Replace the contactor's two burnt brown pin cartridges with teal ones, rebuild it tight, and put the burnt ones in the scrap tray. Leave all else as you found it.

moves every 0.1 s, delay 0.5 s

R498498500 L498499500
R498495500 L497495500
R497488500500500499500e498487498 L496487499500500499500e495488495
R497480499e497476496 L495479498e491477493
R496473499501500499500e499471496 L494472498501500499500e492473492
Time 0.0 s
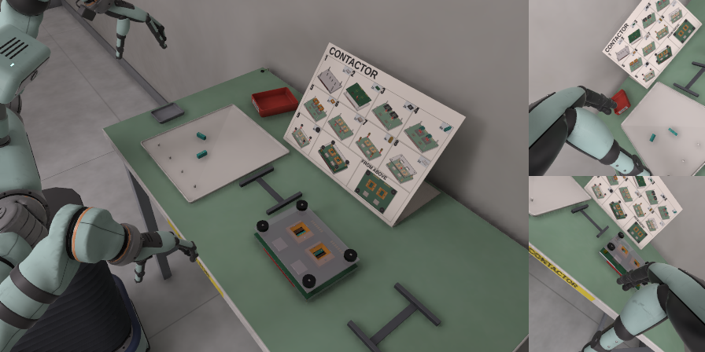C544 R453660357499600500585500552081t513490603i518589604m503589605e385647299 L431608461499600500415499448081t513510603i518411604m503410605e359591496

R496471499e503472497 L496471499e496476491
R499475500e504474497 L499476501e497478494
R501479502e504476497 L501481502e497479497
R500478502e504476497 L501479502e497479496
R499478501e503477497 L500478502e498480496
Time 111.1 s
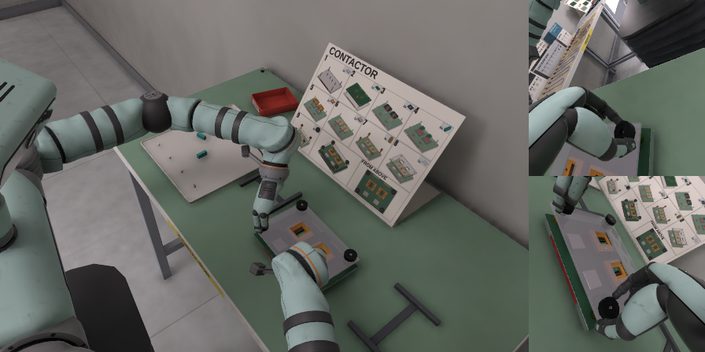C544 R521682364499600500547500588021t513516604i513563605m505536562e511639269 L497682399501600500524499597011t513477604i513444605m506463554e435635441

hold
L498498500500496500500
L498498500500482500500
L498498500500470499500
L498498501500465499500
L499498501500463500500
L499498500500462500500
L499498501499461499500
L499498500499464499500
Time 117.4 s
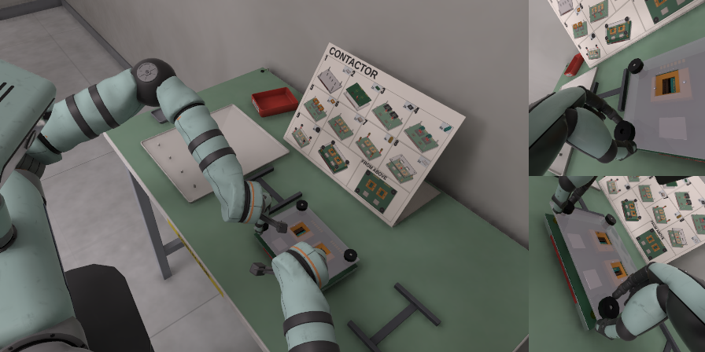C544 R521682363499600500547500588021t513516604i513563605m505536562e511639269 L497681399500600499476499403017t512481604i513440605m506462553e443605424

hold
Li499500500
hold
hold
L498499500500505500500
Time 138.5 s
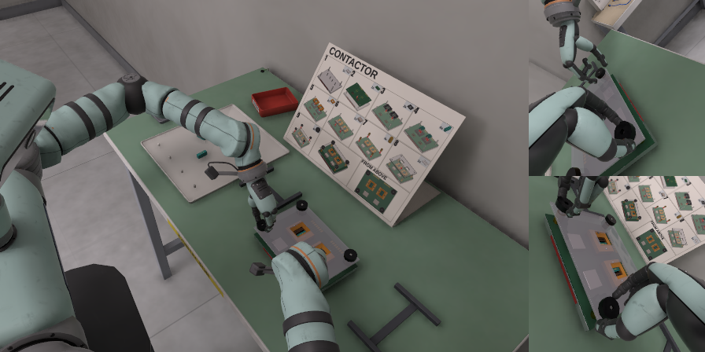C544 R521682364499600500547500588021t513516604i513563605m505536562e511639269 L497681399499600501429499570012t512478604i513445605m505463553e420630455

L499498500500496500500
hold
hold
hold
Lt503486496m500499500
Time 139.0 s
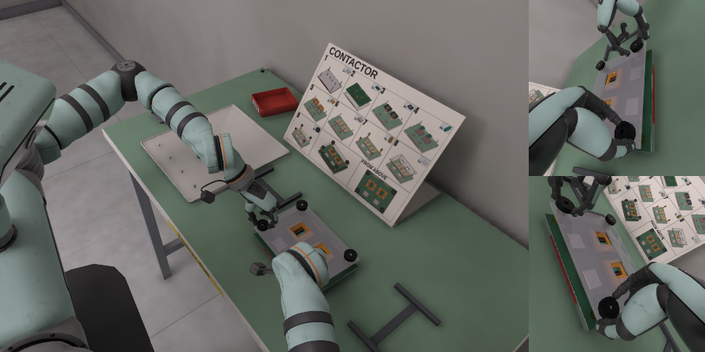C544 R521682364499600500547500588021t513516604i513563605m505536562e511639269 L497681399500600500403500525012t512478604i513445605m505463553e420623455

hold
L499497500
hold
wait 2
L499496500
L499498500
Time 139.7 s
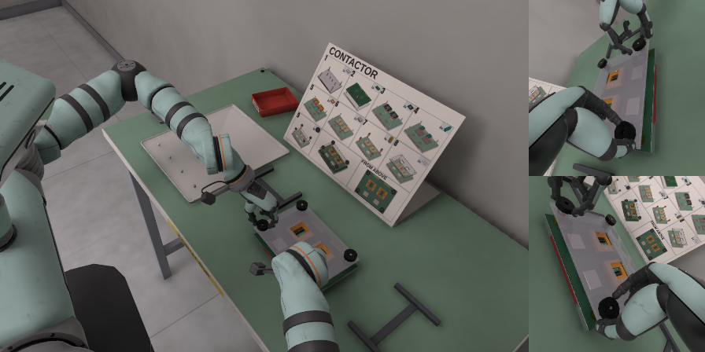C544 R521682364499600500547500588021t513516604i513563605m505536562e511639269 L497681399499600500403499524012t513478604i513445605m505462553e420623454

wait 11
L498499500
hold
hold
hold
hold
Lt500493498i501508498
Lt500499500i500501500
Lt500501500i500499500
Lt500501500i500499500
Lt500502500i500498500
Lt500503500i500498500
Lt500503500i500497500
L499498499m500501502
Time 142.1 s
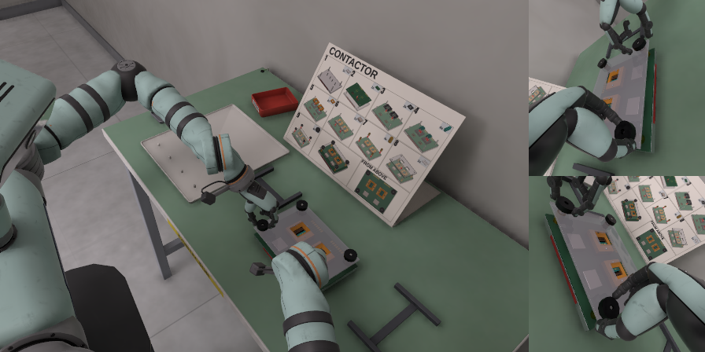C544 R521682364499600500547500588021t513516604i513563605m505536562e511639269 L497681399499600500403499524014t513479604i512443605m505462553e420623454

Lm500501505
Li500499500
Lm500500505
Lm500500505
Lm500500502
Lm500500502
Lm500500502
hold
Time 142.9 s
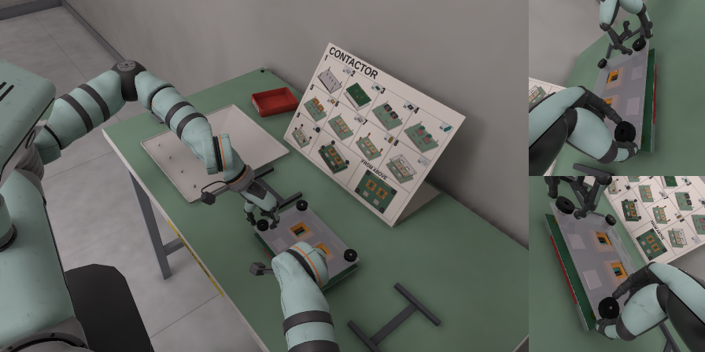C544 R521682364499600500547500588021t513516604i513563605m505536562e511639269 L497681399499600500403499524019t513483604i512439605m505463557e420623454

Lm500500501
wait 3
Lt500495500i500505500
hold
Lt500495500i500506500
Lt500501500i500506500
Lt500499500i500502500
L499499500t500494499i501506498m500500499
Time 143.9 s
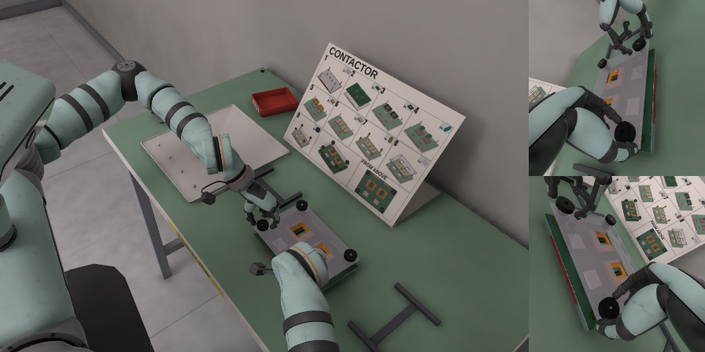C544 R521682364499600500547500588021t513516604i513563605m505536562e511639269 L497681399499600500403499524019t513483604i512439605m505464562e420623454

Lt501488497i502511496m500500497
Lt501486496i502513496
Lm500500497
Lt501486496i502513496m500500497
hold
Lm500500497
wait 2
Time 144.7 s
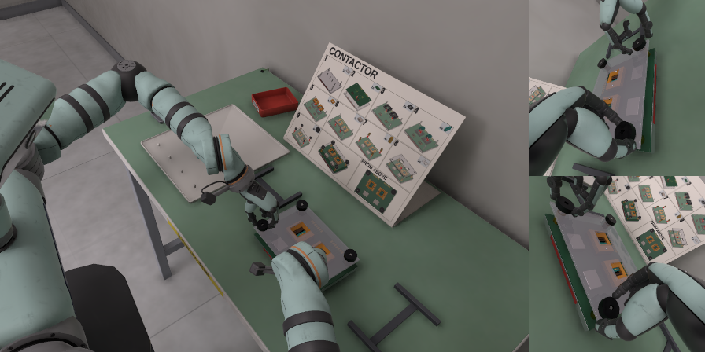C544 R521682364499600500547500588021t513516604i513563605m505536562e511639269 L497681399499600500403499524011t513478604i513445605m505463558e420623454

Lm500500498
hold
hold
Lm500499498
hold
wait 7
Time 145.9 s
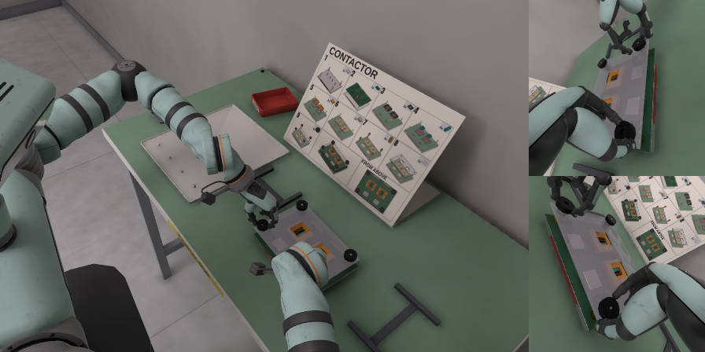C544 R521682364499600500547500588021t513516604i513563605m505536562e511639269 L497681399499600500403499524012t513478604i513445605m505462553e420623454

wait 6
L499498500500497500500
L499498500500491500500
L499498500500487500500
L499498500500485500500
L499498500500485500500
L499498500500485500500
L499498500501485500500
L499498500501485500500
L499499499500485500500
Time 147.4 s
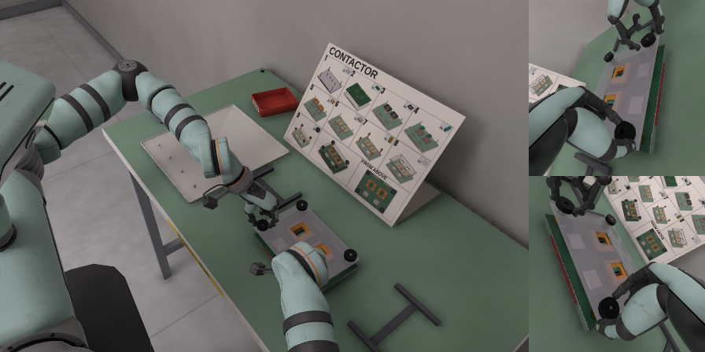C544 R521682364499600500547500588021t513516604i513563605m505536562e511639269 L497681399499600500400499510012t512478604i513445605m505462553e421623454

L499498499500485500500
L499498500500485500500
L498499500501485500500
L498498500501485500500
L499498500500485500500
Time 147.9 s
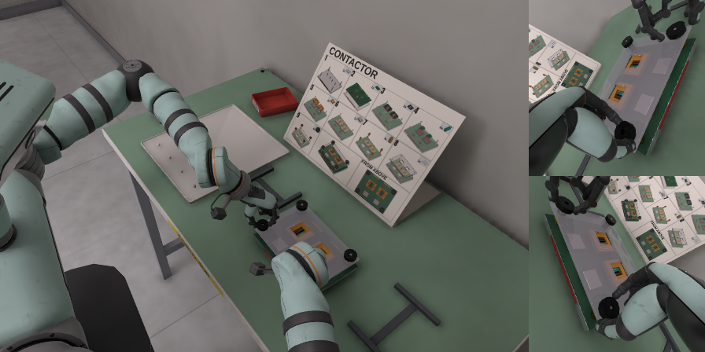C544 R521682364499600500547500588021t513516604i513563605m505536562e511639269 L497681399499600500402499481012t512478604i513445605m505462553e425621451

L499498500500485500500
L499498500500485500500t503487496
L499498500500485500500
L499498500500485500500
L499498500500488500500
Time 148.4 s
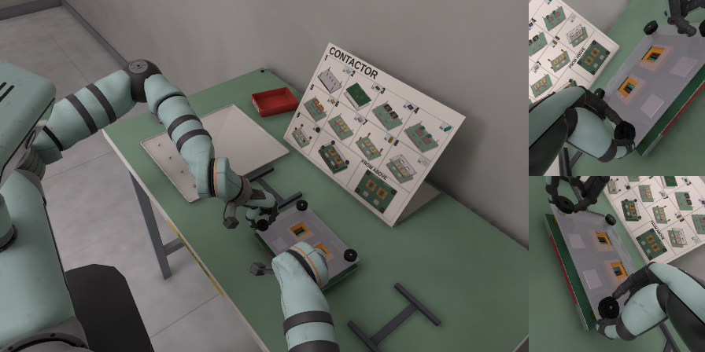C544 R521682364499600500547500588021t513516604i513563605m505536562e511639269 L497681399499600500413499451012t512478604i513445605m505462553e431617445

L498498500501494500500
hold
hold
L499498499500499500500
L499498499500491500500
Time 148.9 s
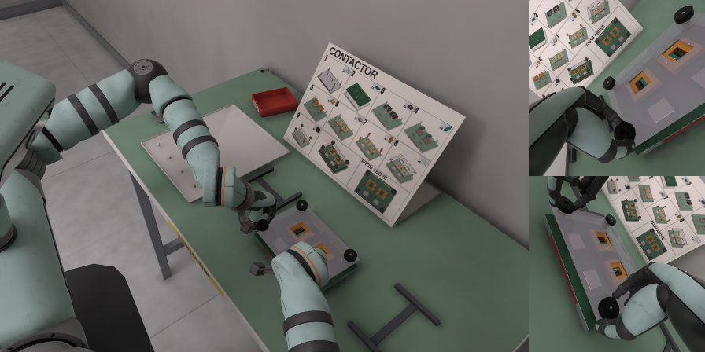C544 R521682364499600500547500588021t513516604i513563605m505536562e511639269 L497681399499600499430499429012t512478604i513445605m505462553e436614439

L499498500499482500500
L499498500500478500500
L498498499500478500500
L498498500500478500500t503486497
L499498500500478500500
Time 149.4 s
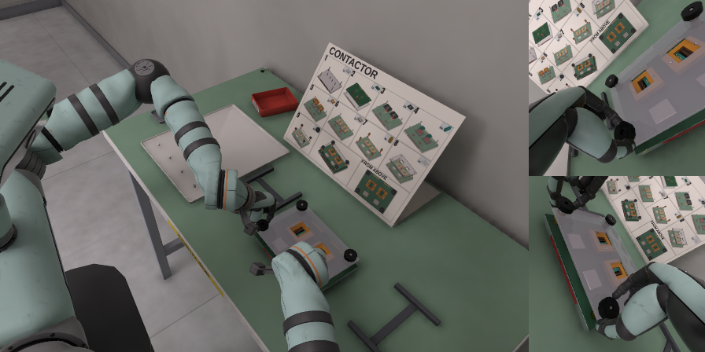C544 R521682364499600500547500588021t513516604i513563605m505536562e511639269 L497681399499600500433499426012t512478604i513445605m505462553e437613438

L499498500500486500500
L499498500500495500500
hold
hold
Lt502493498i501507498
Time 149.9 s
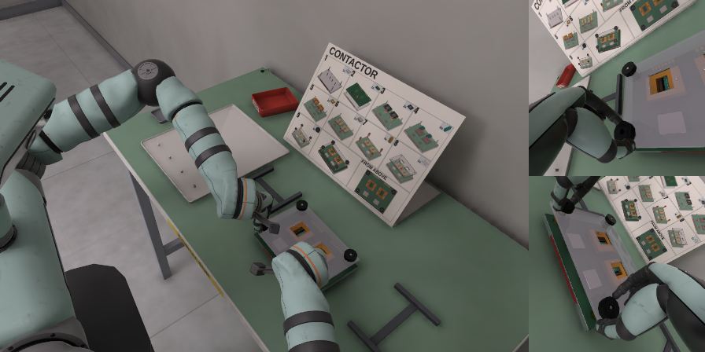C544 R521682364499600500547500588021t513516604i513563605m505536562e511639269 L497681400499600499468499405012t512478604i513445605m505462553e442608429

Lt500499500i500501500
Lt500501500i500499500
Lt500501500i500499500
Lt500502500i500498500
Lt500503500i500498500
Li500497500
Lt501502500m500501503
Lm500501506
Li500499500m500501507
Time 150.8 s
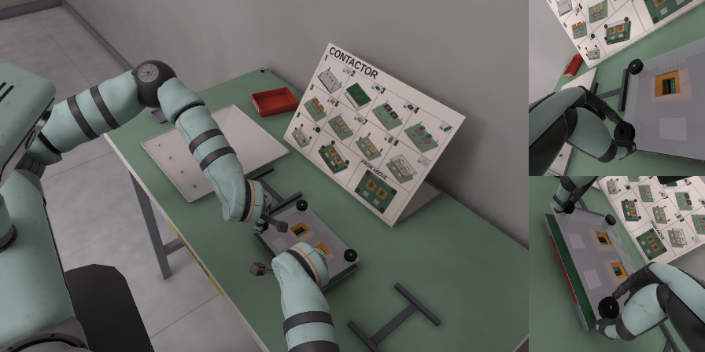C544 R521682363499600500547500588021t513516604i513563605m505536562e511639269 L497681399499600499476499403017t512481604i513441605m505462553e443607425

Lm500500505
Lm500500504
hold
hold
Lm500500501
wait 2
